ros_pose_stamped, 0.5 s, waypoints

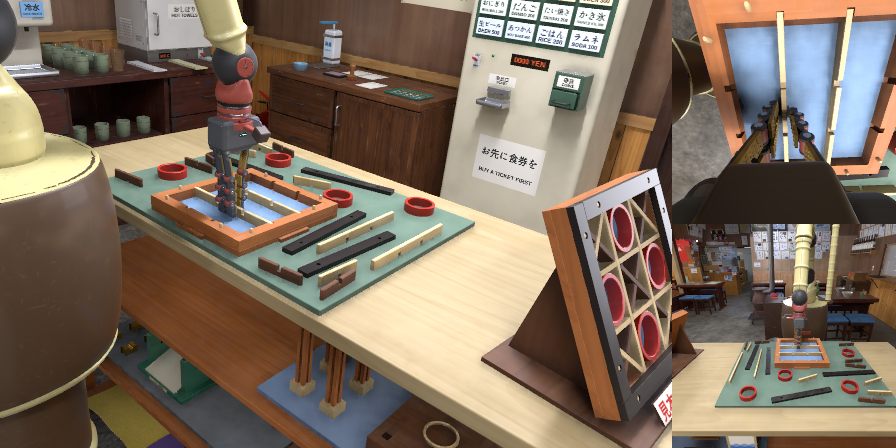R 438 -77 48, 0 0 -100, 100 0 0, 17. Base. Camera -249 -889 507, 71 56 -42, 65 -76 8
pose: {position: {x: 0.4383, y: -0.0765, z: 0.0482}, orientation: {x: -0.706, y: -0.708, z: -0.001, w: 0.001}}
gripper: {position: 0.0171}
base: {forward: 0.0000, left: 0.0000, turn_left: 0.000}

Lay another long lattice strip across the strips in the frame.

pose: {position: {x: 0.4407, y: -0.0803, z: 0.0686}, orientation: {x: -0.714, y: -0.700, z: 0.000, w: 0.001}}
gripper: {position: 0.0170}
